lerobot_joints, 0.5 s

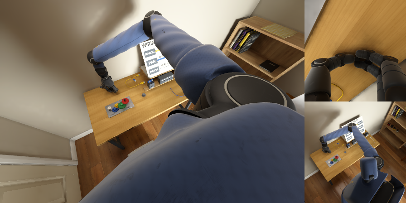R joints 86 28 -112 85 -66 -3 123, 818 -159 11, 0 -1 -100, 91 42 0, 0, tips 0 -12 158, 15 10 160, -15 8 159. Torso joints 797. Base. Camera 112 -50 798, 40 -34 -85, -65 -76 0
{"j1.pos": 85.7, "j2.pos": 27.8, "j3.pos": -112.0, "j4.pos": 85.3, "j5.pos": -66.2, "j6.pos": -2.7, "j7.pos": 123.0, "grip.pos": 0, "thumb_x.pos": 0.0, "thumb_y.pos": -12.4, "thumb_z.pos": 157.9, "index_x.pos": 15.2, "index_y.pos": 10.1, "index_z.pos": 160.0, "middle_x.pos": -15.2, "middle_y.pos": 8.2, "middle_z.pos": 159.2, "t1.pos": 796.7, "forward.pos": 0.0, "left.pos": 0.0, "turn_left.pos": 0.0}

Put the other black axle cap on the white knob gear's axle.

{"j1.pos": 87.1, "j2.pos": 28.0, "j3.pos": -110.7, "j4.pos": 97.7, "j5.pos": -69.0, "j6.pos": -6.1, "j7.pos": 134.4, "grip.pos": 0, "thumb_x.pos": 0.0, "thumb_y.pos": -10.9, "thumb_z.pos": 156.7, "index_x.pos": 15.2, "index_y.pos": 8.6, "index_z.pos": 158.9, "middle_x.pos": -15.2, "middle_y.pos": 7.6, "middle_z.pos": 159.0, "t1.pos": 797.8, "forward.pos": 0.0, "left.pos": 0.0, "turn_left.pos": 0.0}
